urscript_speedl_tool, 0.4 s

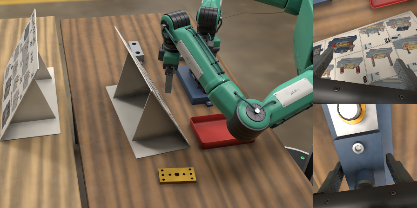R 222 858 1385, 0 100 0, -97 0 -25, 74. L 88 777 1157, 0 100 0, -16 0 -99, 110. Camera 958, 3 61 79, 100 -5 0

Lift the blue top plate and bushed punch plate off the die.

speedl(in_tool([0.000, -0.002, 0.021, 0.00, 0.00, 0.00]), a=5) # right
rq_move(83) # right
speedl(in_tool([0.000, 0.000, 0.000, 0.00, 0.00, 0.00]), a=5) # left
rq_move(0) # left
